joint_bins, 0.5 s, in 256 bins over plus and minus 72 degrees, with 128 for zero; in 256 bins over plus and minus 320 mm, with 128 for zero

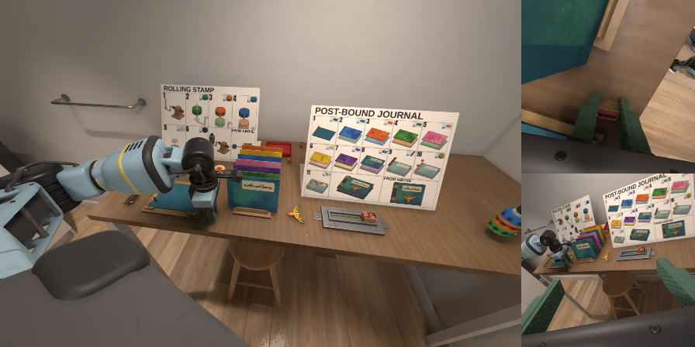R joints 31 49 63 143 -60 87 13, 295 -319 319, 62 73 -28, 71 -68 -21, 110. L joints 79 67 -56 120 -103 96 -11, 419 342 13, -1 0 -100, -86 -51 1, 23. Torso joints 405. Base. Head 30 40. Camera 188 43 463, 67 38 -64, 50 -87 0

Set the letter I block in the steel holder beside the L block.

128 128 128 128 128 128 128 255 133 124 131 139 134 139 155 0 128 128 128 128 128 128
